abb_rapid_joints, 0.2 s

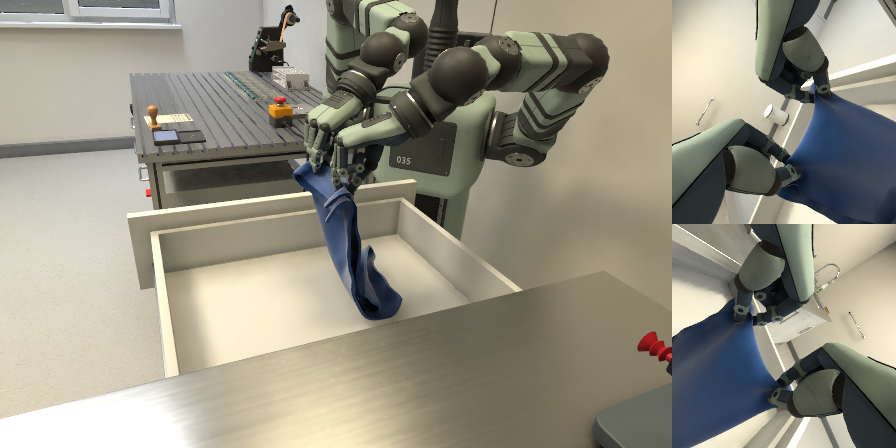R joints 158 -5 47 91 64 -23 9, 532 -70 973, 14 -15 -98, 93 -33 18, 0, tips 12 37 104, 13 51 105, 6 38 53, -8 36 47. L joints 134 14 49 66 10 -48 -64, 595 -3 974, 13 -15 -98, -32 93 -18, 0, tips 12 -36 104, 13 -51 105, 6 -38 53, -8 -36 47. Torso joints 509. Camera 1155 200 1221, -83 -32 -45, -38 92 4
T_ROB_R: MoveAbsJ [157.5,-5.0,46.6,90.6,64.1,-22.8,8.8], vmax, fine, tool0;
T_ROB_R: g_MoveTo 0.0;
T_ROB_R: Set_thumb [12.1,36.9,104.1];
T_ROB_R: Set_index [13.0,51.3,105.2];
T_ROB_R: Set_middle [5.7,38.0,52.6];
T_ROB_R: Set_ring [-8.5,35.9,46.7];
T_ROB_L: MoveAbsJ [134.3,13.5,48.6,66.0,10.5,-47.7,-63.8], vmax, fine, tool0;
T_ROB_L: g_MoveTo 0.0;
T_ROB_L: Set_thumb [12.4,-36.4,103.8];
T_ROB_L: Set_index [13.0,-51.2,105.3];
T_ROB_L: Set_middle [5.8,-37.9,52.8];
T_ROB_L: Set_ring [-8.4,-35.9,47.0];
Set_torso [508.5];

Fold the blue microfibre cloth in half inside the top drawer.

T_ROB_R: MoveAbsJ [161.1,-8.5,43.9,83.1,65.4,-26.7,1.8], vmax, fine, tool0;
T_ROB_R: Set_thumb [18.1,72.1,81.2];
T_ROB_R: Set_index [20.7,15.9,83.7];
T_ROB_R: Set_middle [5.7,37.5,52.8];
T_ROB_R: Set_ring [-8.5,35.7,47.0];
T_ROB_L: MoveAbsJ [136.1,13.1,50.2,60.6,9.2,-50.7,-62.7], vmax, fine, tool0;
T_ROB_L: Set_thumb [18.3,-70.0,81.1];
T_ROB_L: Set_index [20.9,-15.8,82.8];
T_ROB_L: Set_middle [5.8,-37.9,52.7];
T_ROB_L: Set_ring [-8.4,-35.9,46.9];
